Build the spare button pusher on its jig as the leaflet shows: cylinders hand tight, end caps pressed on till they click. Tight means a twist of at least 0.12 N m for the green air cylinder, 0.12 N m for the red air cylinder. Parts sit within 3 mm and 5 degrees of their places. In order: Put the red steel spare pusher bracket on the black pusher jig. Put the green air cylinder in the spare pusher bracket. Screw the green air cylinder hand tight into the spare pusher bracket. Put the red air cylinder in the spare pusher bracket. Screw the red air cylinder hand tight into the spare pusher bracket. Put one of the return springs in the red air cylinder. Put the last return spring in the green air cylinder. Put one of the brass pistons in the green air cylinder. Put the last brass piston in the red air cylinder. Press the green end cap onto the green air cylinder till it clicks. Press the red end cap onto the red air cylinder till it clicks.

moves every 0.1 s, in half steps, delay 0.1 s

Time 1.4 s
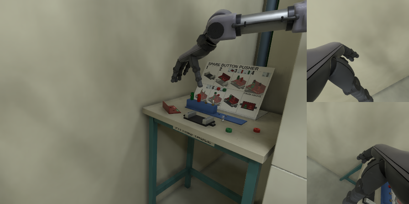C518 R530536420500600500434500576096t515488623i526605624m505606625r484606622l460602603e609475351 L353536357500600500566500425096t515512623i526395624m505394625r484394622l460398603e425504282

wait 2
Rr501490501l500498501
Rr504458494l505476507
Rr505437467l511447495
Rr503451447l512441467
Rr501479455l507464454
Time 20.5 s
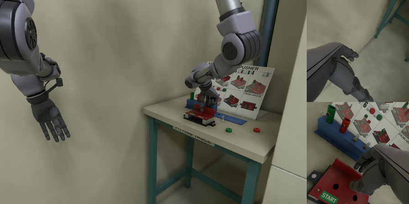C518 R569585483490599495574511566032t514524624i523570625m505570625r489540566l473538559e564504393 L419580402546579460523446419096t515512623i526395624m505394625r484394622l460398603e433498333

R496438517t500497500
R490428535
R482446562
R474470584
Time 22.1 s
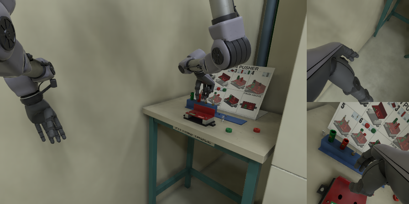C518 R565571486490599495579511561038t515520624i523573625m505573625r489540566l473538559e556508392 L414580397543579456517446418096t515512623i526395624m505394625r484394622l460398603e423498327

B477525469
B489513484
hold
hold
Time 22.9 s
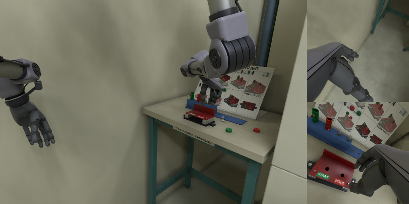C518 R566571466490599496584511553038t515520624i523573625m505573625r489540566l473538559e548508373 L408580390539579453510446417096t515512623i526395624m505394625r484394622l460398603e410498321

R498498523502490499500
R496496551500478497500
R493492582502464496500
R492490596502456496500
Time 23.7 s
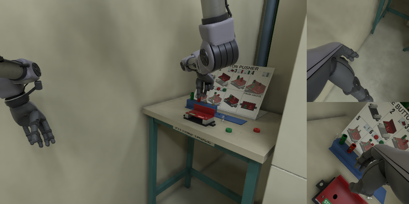C518 R565568494495600495554507584038t515520624i523573625m505573625r489540566l473538559e547508392 L408580390539579453510446417096t515512623i526395624m505394625r484394622l460398603e410498320

R495488609506450498500
R496490605506452498500
R495490600506454498500
R494490596506454498500
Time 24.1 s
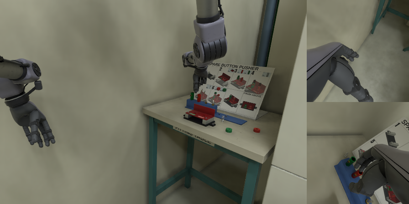C518 R564566516499600497521503598038t515520624i523573625m505573625r489540566l473538559e546504412 L408580390539579453510446417096t515512623i526395624m505394625r484394622l460398603e410498320

R497504571504466499500
R496520542504476499500
R496520517
hold
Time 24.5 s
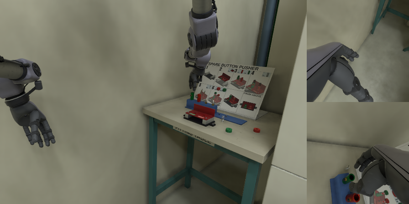C518 R563568529500600500498500600038t515520624i523573625m505573625r489540566l473538559e544496430 L408580390539579453510446417096t515512623i526395624m505394625r484394622l460398603e410498320

hold
R502502499
hold
R500500500
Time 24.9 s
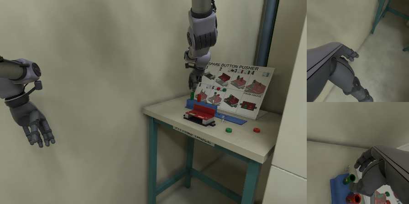C518 R563569529500600500498500600038t515520624i523573625m505573625r489540566l473538559e544495431 L408580390539579453510446417096t515512623i526395624m505394625r484394622l460398603e410498320

hold
hold
R498518501
R497534503
R497540503
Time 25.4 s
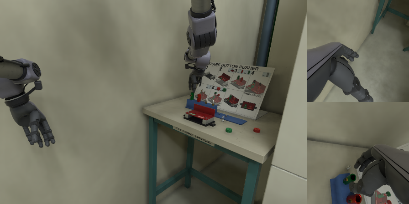C518 R563571529500600500498500600038t515520624i523573625m505573625r489540566l473538559e543495431 L408580390539579453510446417096t515512623i526395624m505394625r484394622l460398603e410498320

R500530503
R501518502
R500506500
hold
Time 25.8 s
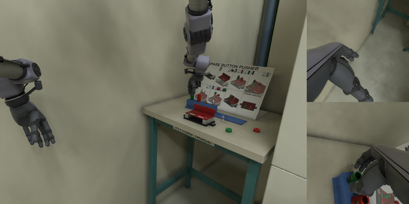C518 R562576530500600500498500600038t515520624i523573625m505573625r489540566l473538559e541491437 L408580390539579453510446417096t515512623i526395624m505394625r484394622l460398603e410498320

Rt500502500i500498500m500498500
Rt500505500i499495500m500495500
Rt500509500i499491500m500492500
Rt500510500m500490500
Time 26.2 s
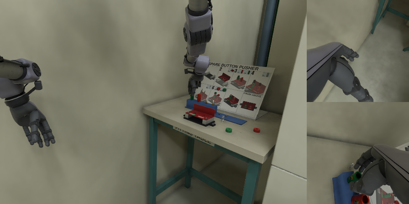C518 R562576529500600500498500600031t515524624i522569626m505569625r489540566l473538559e541491437 L408580390539579453510446417096t515512623i526395624m505394625r484394622l460398603e410498320

Rt500503500i499494500m500495500
Rt500503500i500496500m500496500
Rt501504499i500497499m500497499
Rt502520494i499491497m500490496r500500498l500500498
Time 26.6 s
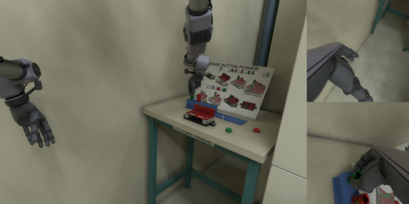C518 R562576529500600500498500600018t515530624i522562626m505562626r489540566l473538559e541491437 L408580390539579453510446417096t515512623i526395624m505394625r484394622l460398603e410498320

Rt503531487i499485494m500485492r500500497
Rt503528488m500485493r500500497l500500497
Rt502525490r500500497
Rt502520492i499489496m500486494r500500497l500500498
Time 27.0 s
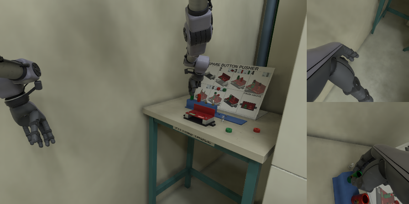C518 R562576529500600500498500600012t515534623i522559625m505562625r489540562l473538557e541491437 L408580390539579453510446417096t515512623i526395624m505394625r484394622l460398603e410498320

Rt501513496i499493498m500491497l500500498
R500498500t501510497i500495499m500493498r500501497l500500498
R500482500t501509498i500496499l500501498
R500464497t500507498i500497499m500494498r500501497l500501498
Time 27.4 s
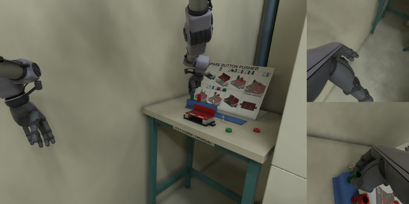C518 R562576529500600500498500600014t515532624i522560625m505562626r488541559l473538554e541492437 L408580390539579453510446417096t515512623i526395624m505394625r484394622l460398603e410498320

R498446478t500507498l500501498
R493442454t500507498i500498499r500501498l500501498
R488464424i500497499
R487490404t501509497m500494497r500501499l500501499
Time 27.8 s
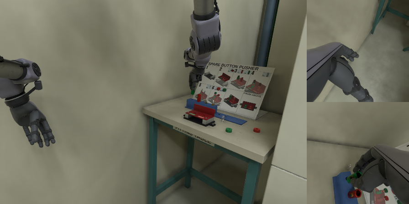C518 R561565523501600500499500600014t515532624i522560625m505561626r488542556l472539552e545499424 L408580390539579453510446417096t515512623i526395624m505394625r484394622l460398603e410498321

R490506394t501511497i500496499m500493497
R490508394t501512497i500495499
R489510397t501514496i500494498m500491496
R490512394
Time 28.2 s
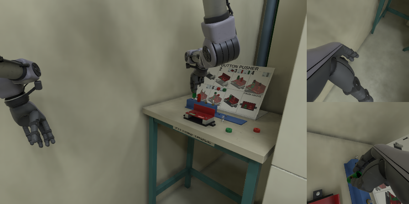C518 R559565502501600500499500600014t515532624i522559625m505561625r488543555l472540551e551506400 L408580390539579453510446417096t515512623i526395624m505394625r484394622l460398603e410498320

R489524400t501512496i500495498m500492496
R488534411i500496499m500493497
R491544445t500511497
R496544477t500512496m500492497
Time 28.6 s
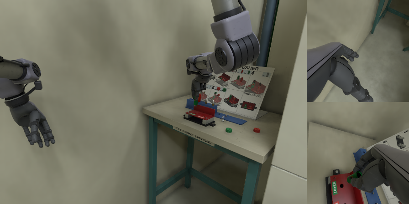C518 R556570483500600500499500600014t515532624i522559625m505561625r488543555l472540551e555506380 L408580390539579453510446417096t515512623i526395624m505394625r484394622l460398603e410498321

R500530494
hold
hold
hold
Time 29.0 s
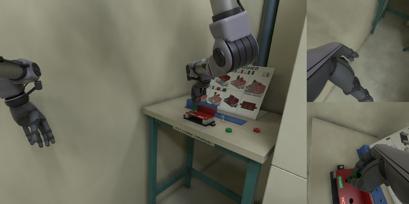C518 R556576481500600500498500600014t514532624i522559625m505561625r488543555l472540551e553507378 L408580390539579453510446417096t515512623i526395624m505394625r484394622l460398603e410498321

hold
R500500500
R500506503
R498512504
R497514505
R500510503
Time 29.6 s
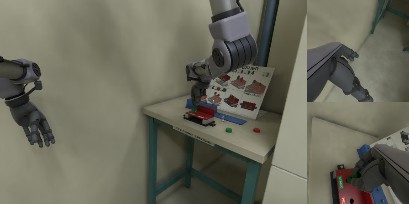C518 R556577481500600500498500600014t514532624i522559625m505561625r488543555l472540551e552507379 L408580390539579453510446417096t515512623i526395624m505394625r484394622l460398603e410498321

R500508500
R502506499
R500504500
R500504500
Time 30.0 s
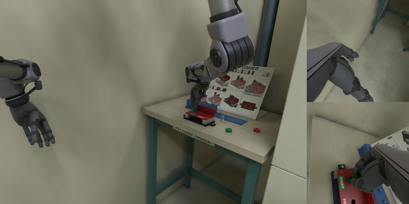C518 R556579482500600500498500600014t514532624i522559625m505561625r488543555l472540551e551507380 L408580390539579453510446417096t515512623i526395624m505394625r484394622l460398603e410498321

R500504500
R500506500
Rt502515496
Rm500493497
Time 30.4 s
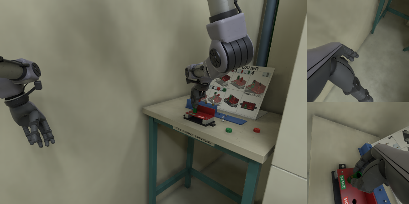C518 R556579482500600500498500600014t515531624i521558625m505560625r488543555l472540551e551508380 L408580390539579453510446417096t515512623i526395624m505394625r484394622l460398603e410498320

Rt502516496i500496499
hold
hold
R501504502500542500500t500513496i500497499m500494498
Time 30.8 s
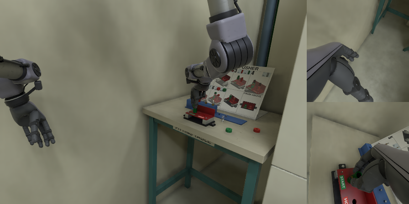C518 R556579482500600500498500600013t515531624i521558625m505560625r488543555l472540551e551508380 L408580390539579453510446417096t515512623i526395624m505394625r484394622l460398603e410498321

R503504500498582501500t500511497i500498499m500495498
R501504502500604500500t499510497i500498499m500496498
R504504502499612498500
R503504500500618497500t501511497m500495498
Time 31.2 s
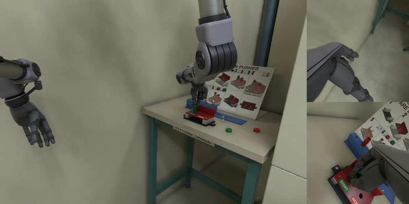C518 R556579482499600500551501586014t515531624i521559625m505560625r488543555l472540551e541510381 L408580390539579453510446417096t515512623i526395624m505394625r484394622l460398603e410498321

R504502499500620497500t501514496i500496499m500493498
R503502497500620497500t502517495i500495499m500492497
R503502497497618497500
R502502499496618498500t501515496
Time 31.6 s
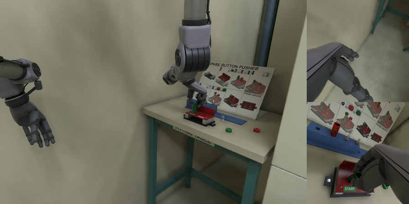C518 R557579482499600501598501520013t515531624i521559625m505560625r488543555l472540551e529511395 L408580390539579453510446417096t515512623i526395624m505394625r484394622l460398603e410498321

R500502497497618500500t501513496i500496498m500493497
R500500497499618498500t501512497i500497499m500494498
R499500496499620498500t501510497i500498499m500494498
R499500496497618500500t501504499i500499500m500497499
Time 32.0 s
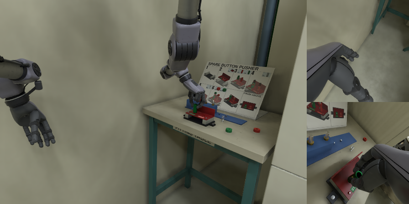C518 R557579482500600501580500440014t514532624i522559625m505561625r488543555l472540551e525505418 L408580390539579453510446417096t515512623i526395624m505394625r484394622l460398603e410498320

R499500496498616501500t500499500i500499500m500499500
R497498497498586501500i500499500m500500499
R497498497498544501500t500499500i500500499m500500499
Rt500499500i500501500m500500499
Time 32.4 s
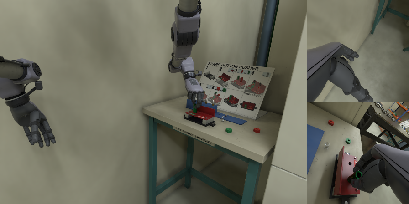C518 R557579481501600501525500403017t514530624i522560625m505562625r488543555l472540551e529493438 L408580390539579453510446417096t515512623i526395624m505394625r484394622l460398603e410498320

R499500498498498501500t500498500i500502500m500502500
R498498501498460501500t500495500i501507500m500506500r500499502l500499501
R500496503500414500500t500493500i501510500m500508501r500499505l500499504
R497494500500384500500t501496500i501507500r500497506l501498505
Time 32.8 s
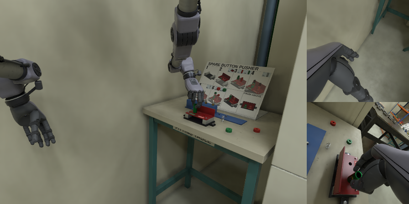C518 R557579482500600500539500408025t514526624i522565625m505566625r488542557l472539552e529493437 L408580391539579453510446417096t515512623i526395624m505394625r484394622l460398603e410498320

R499494498500376500500m500503500r500498506l500498505
R498494501502372499500r500499505l500499504
R497498500502370499500r500500504l500500503
R499498498502372499500
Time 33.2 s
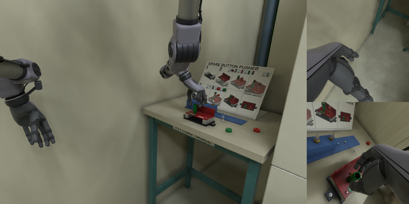C518 R557578482499600500595501470032t515523624i523570625m505570625r489540564l473537558e525507414 L408580390539579453510446417096t515512623i526395624m505394625r484394622l460398603e410498321

R500498500502372499500l500500501
R500498500503372500500
R499500498503372500500
R500498497503374500500
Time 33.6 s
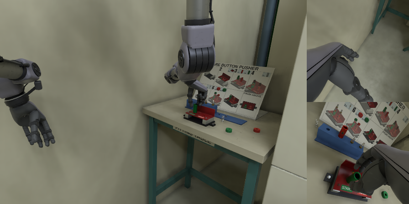C518 R556578482500600499583501556033t515523624i523570625m505571625r489540566l473537559e530512391 L408580390539579453510446417096t515512623i526395624m505394625r484394622l460398603e410498321

R502498499503380500500
R500496500501386502500
R500498500503390503500
R500498500503394503500
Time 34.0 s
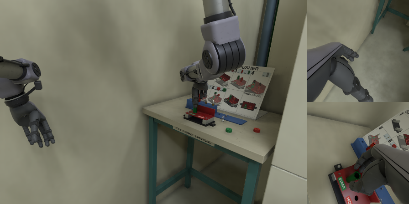C518 R556578481501600498514501599033t515523624i523570625m505571625r489540566l473537559e546509380 L408580390539579453510446417096t515512623i526395624m505394625r484394622l460398603e410498321

R502498499501394502500
R500496500500394503500
R501496502500390503500
R501496502500386503500i500501500
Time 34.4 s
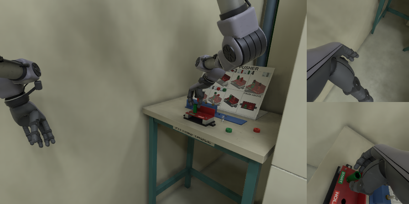C518 R556578481502600499442502581033t515523624i523570625m505571625r489540566l473537559e562503385 L408580390539579453510446417096t515512623i526395624m505394625r484394622l460398603e410498320

R501496502500380503500t500504500i500497500m500497500
R501496502498376504500t500507500i499494500m500493500
R501496502497374503500t500505500i499491500m500490500
R501496502497372503500t500504500i500496500m500495500
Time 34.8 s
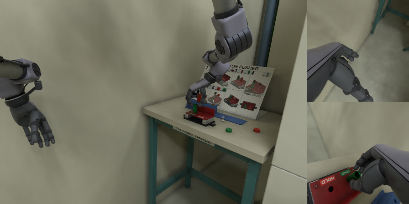C518 R557578481501600501401501510023t515528624i522566625m505566625r489540566l473537559e563499407 L408580390539579453510446417096t515512623i526395624m505394625r484394622l460398603e410498320

R497496500497404503500t500504500i500496500m500496500
R497494500496450501500i500501500m500501500
R500498497t500506498i500497499m500497499
R500500500499498498500t502519493i499491497m500491496r500500498l500501498
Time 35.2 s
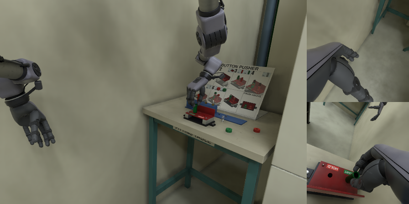C518 R557577481500600500410500457018t515530625i522563625m505562625r489540566l473537559e552494429 L408580390539579453510446417096t515512623i526395624m505394625r484394622l460398603e410498321

R500500500t503529488i499485495m500486493r500500497l500500497
Rt503527489i499487495m500487494r500500497
Rt503526490i499487496r500500497l500500498
R500500500500532500500t503525490m500488495r500500497l500500498
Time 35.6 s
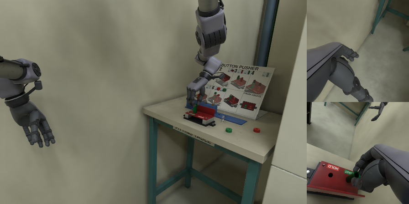C518 R557578481500600500410500457013t515533624i522561625m505560624r489540563l473537556e551494429 L408580390539579453510446417096t515512623i526395624m505394625r484394622l460398603e410498320

R500500500500580500500t503523491i499489496m500489495r500500497l500500498
R500500497502614499500t503520492i499490496m500491496r500501497l500500498
R499500498500626500500t502517494i499491497m500492497r500501497l500501498
R496500498501624502500t502515495i499492498l500501498
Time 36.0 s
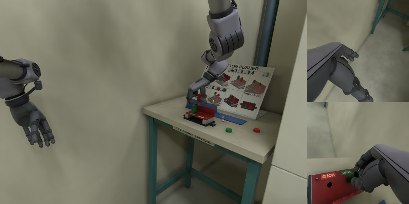C518 R557578481501600499401501513013t515533624i522561625m505560625r488541559l473538554e560498414 L408580390539579453510446417096t515512623i526395624m505394625r484394622l460398603e410498321

R497500500503622500500m500493497r500501498l500501498
R496500498503618500500t502515495
R497500500503612500500t502514496i499493498r500501499l500501499
R497500500503606500500t503513496m500494498r500501499l500501499
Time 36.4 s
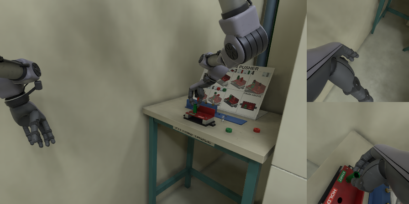C518 R556577481500600498444502583014t514532624i522561625m505560625r488542556l473539552e564502389 L408580390539579453510446417096t515512623i526395624m505394625r484394622l460398603e410498321

R497500500503604497500l500501499
R498500501503606497500
R498502501502608499500t502513496
R498502501500612497500
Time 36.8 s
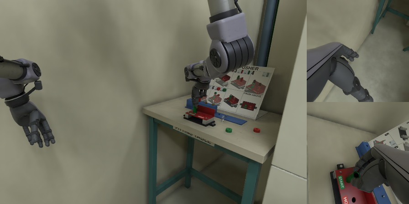C518 R556577481499600499515501599014t515532624i522561625m505560625r488543556l472540551e551508379 L408580390539579453510446417096t515512623i526395624m505394625r484394622l460398603e410498321

R498502501500618497500
R501502502500622497500
R501502502500624497500
R501500502497626497500
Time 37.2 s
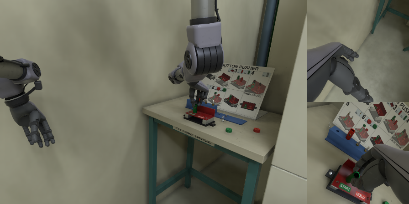C518 R557578481498600500584501555014t515532624i522561625m505560625r488543556l472540551e534511385 L408580390539579453510446417096t515512623i526395624m505394625r484394622l460398603e410498321

R501500502497628497500
R501500502497628497500
R503500500497626497500
R503500500497628500500
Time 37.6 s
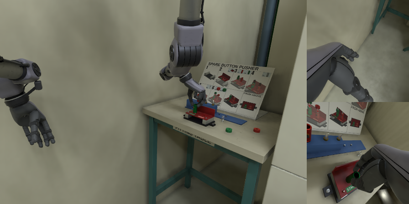C518 R557578481500600501595501468014t515532624i522561625m505560625r488543556l472540551e525509407 L408580390539579453510446417096t515512623i526395624m505394625r484394622l460398603e410498320

R502500499497626500500t501507498i500497499m500497499
R502500499497628500500t501500500i500501500m500499500
R500498497497602500500t501500500m500501500
R500498497496556501500t500499500i500501500
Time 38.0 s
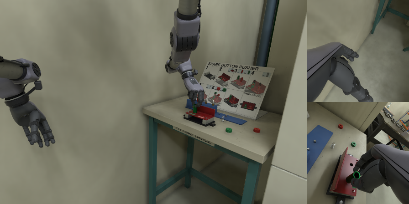C518 R557578481501600501536501407016t514530624i522562625m505561625r488543556l472540551e528498431 L408580390539579453510446417096t515512623i526395624m505394625r484394622l460398603e410497320

Ri500501500m500500499
R500500500498500501500t500499500i500502500m500501500
R500500500500470500500t501496500i500505500m500505500r500500501
R500500500500424500500t501492500i501507500m500509500r500498505l500499504
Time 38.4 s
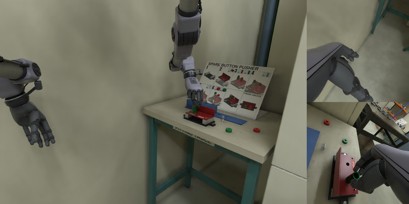C518 R557578481500600500524500403019t514528624i522563625m505562625r488543556l472540551e530493438 L408580390539579453510446417096t515512623i526395624m505394625r484394622l460398603e410498320

R496502498500390500500t500494500r500497506l501498506
R497502500500376500500t500498500r500498506l501498507
R498500501500374500500r500500505
R500500500500374500500i500501500r500500504l500500503
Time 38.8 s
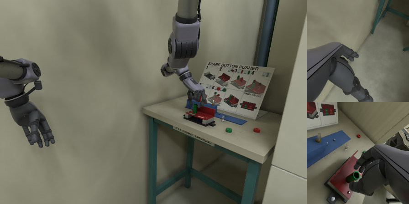C518 R557578481499600499584500446033t515523624i523570625m505570625r489540562l473538557e525504421 L408580390539579453510446417096t515512623i526395624m505394625r484394622l460398603e410498321

R499500498502372499500
R499500498503376500500
R500500500503374500500
R500498500503372500500
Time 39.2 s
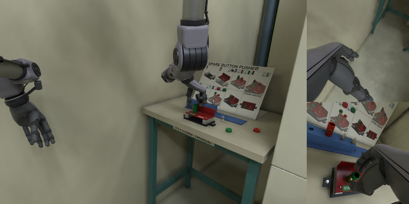C518 R556578482499600499595501531033t515523624i523571625m505570625r489540566l473538559e527511397 L408580390539579453510446417096t515512623i526395624m505394625r484394622l460398603e410498321

R499498498503374500500
R499498498501378502500
R502498499501382502500
R503496500503390503500
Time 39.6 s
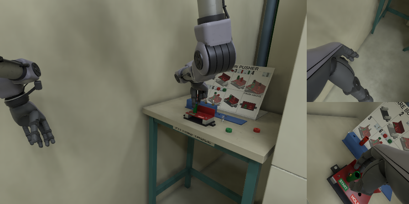C518 R556578481501600498537502593033t515523624i523571625m505570625r489540566l473538559e540510381 L408580390539579453510446417096t515512623i526395624m505394625r484394622l460398603e410498321

R503498500503394503500
R500498500503396503500
R500498500500394503500
R502498499500392503500
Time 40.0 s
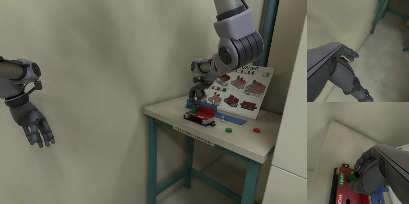C518 R556578481501600499463501593033t515523624i523571625m505570625r489540566l473538559e557505381 L408580390539579453510446417096t515512623i526395624m505394625r484394622l460398603e410498320

R501496502500386503500
R501496502500378503500t500503500i500497500m500497500
R500496503498378504500t500507500i499493500m500494500
R500496503498376504500t500509500i499491500m500491500
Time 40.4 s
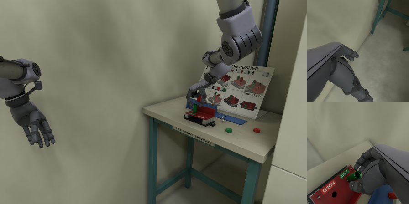C518 R557578481502600500407501538029t515525624i522569625m505569625r489540566l473538559e565500398 L408580390539579453510446417096t515512623i526395624m505394625r484394622l460398603e410498320

R500496503497372503500t500504500i500495500m500496500
R498496501497400503500t500503500i500496500m500496500
R496496498496446501500t500505498i500497499m500498499
R499498496497484500500t502519493i499490496m500492496r500500498l500500498
